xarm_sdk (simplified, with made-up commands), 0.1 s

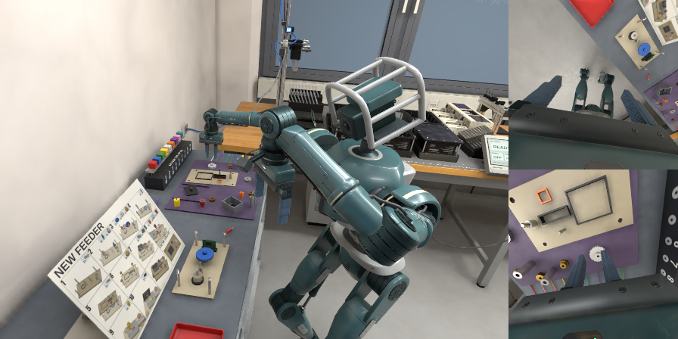R 277 -747 88, 0 0 -100, 84 -54 0, 29. L 403 105 381, 0 0 -100, 0 -100 0, 110. Base. Camera 721 656 824, -39 -79 -48, -91 41 5
right.set_servo_cartesian([277.1, -746.8, 88.3, -179.9, -0.2, 57.2])
right.set_gripper_position(222)
left.set_servo_cartesian([403.2, 104.7, 381.2, 180.0, -0.1, 0.1])
left.set_gripper_position(850)
base.move(0.0, 0.0, 0.0)

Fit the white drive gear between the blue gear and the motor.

right.set_servo_cartesian([267.3, -770.8, 73.3, -180.0, 0.2, 57.3])
left.set_servo_cartesian([403.3, 104.7, 381.1, 180.0, 0.0, 0.1])
base.move(0.2, 0.0, 0.0)
